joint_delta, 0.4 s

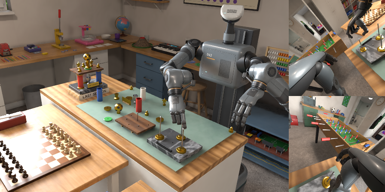R joints 72 9 -47 66 58 -67 28, 649 173 186, -18 19 -97, 80 60 -3, 37, tips 17 10 114, 27 83 116, 6 44 75, -13 40 67. L joints 4 57 18 134 56 -96 28, 482 368 243, 0 0 -100, -100 0 0, 96, tips 17 13 122, 29 -106 123, 6 -107 125, -18 -107 121. Torso joints 584. Base. Camera 1521 832 799, -63 -66 -40, -73 68 2

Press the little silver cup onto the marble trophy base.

R501499500498501500499506t500495504i500507505m500503513r500500500 B500500500
